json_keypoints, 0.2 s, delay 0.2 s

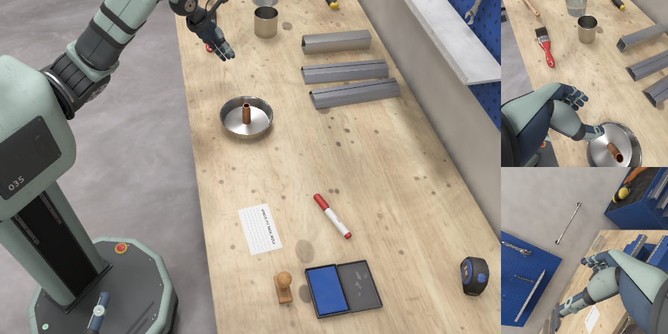R 569 -119 340, -4 99 15, 93 9 -35, 81, tips 13 -10 103, 18 89 104, 3 90 105, -11 90 102. L 201 587 157, 73 3 -68, 56 -60 58, 52, tips 12 -7 104, 18 -72 105, 3 -72 105, -11 -72 102. Camera 807 -194 928, -35 50 -79, 82 57 0
{"right": {"points": [573.0, -238.0, 321.5, 521.8, -123.8, 357.2, 615.6, -115.0, 321.8], "thumb": [12.5, -10.3, 103.3], "index": [17.8, 89.0, 104.3], "middle": [3.3, 89.6, 105.3], "ring": [-10.6, 89.9, 102.2]}, "left": {"points": [112.9, 583.0, 238.7, 221.1, 565.8, 178.0, 181.0, 608.5, 136.7], "thumb": [12.3, -7.5, 104.3], "index": [18.0, -71.6, 105.1], "middle": [3.0, -71.9, 105.4], "ring": [-10.6, -72.1, 102.1]}}

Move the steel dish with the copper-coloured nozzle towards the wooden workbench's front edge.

{"right": {"points": [572.8, -238.1, 321.7, 521.6, -123.9, 357.3, 615.4, -115.1, 322.1]}, "left": {"points": [113.3, 583.6, 237.2, 221.6, 566.4, 176.7, 181.5, 609.1, 135.3], "thumb": [12.4, -7.3, 104.3], "index": [18.0, -71.8, 105.1], "middle": [3.1, -72.1, 105.4], "ring": [-10.5, -72.3, 102.2]}}
